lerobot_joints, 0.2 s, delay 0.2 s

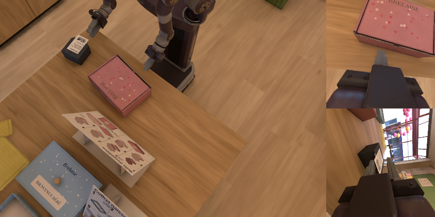R joints 45 39 86 67 -55 -88 -96, 409 -278 102, 97 19 -15, 16 -5 99, 36. L joints -19 5 82 101 15 -53 3, 381 128 106, 71 -2 -71, -3 -100 0, 0. Torso joints 802. Base. Camera 923 621 1355, -31 -20 -93, -63 78 4
{"right_j1.pos": 44.9, "right_j2.pos": 38.9, "right_j3.pos": 86.3, "right_j4.pos": 66.8, "right_j5.pos": -55.2, "right_j6.pos": -88.3, "right_j7.pos": -95.6, "right_grip.pos": 38, "left_j1.pos": -18.8, "left_j2.pos": 5.1, "left_j3.pos": 81.8, "left_j4.pos": 101.0, "left_j5.pos": 15.0, "left_j6.pos": -52.7, "left_j7.pos": 2.8, "left_grip.pos": 0, "t1.pos": 801.6, "forward.pos": 0.0, "left.pos": 0.0, "turn_left.pos": 0.0}

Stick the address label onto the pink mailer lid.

{"right_j1.pos": 53.0, "right_j2.pos": 54.8, "right_j3.pos": 81.6, "right_j4.pos": 53.8, "right_j5.pos": -62.2, "right_j6.pos": -92.8, "right_j7.pos": -98.8, "right_grip.pos": 38, "left_j1.pos": -18.8, "left_j2.pos": 5.2, "left_j3.pos": 81.7, "left_j4.pos": 101.0, "left_j5.pos": 15.2, "left_j6.pos": -52.8, "left_j7.pos": 2.7, "left_grip.pos": 0, "t1.pos": 801.5, "forward.pos": 0.1, "left.pos": 0.2, "turn_left.pos": 0.0}
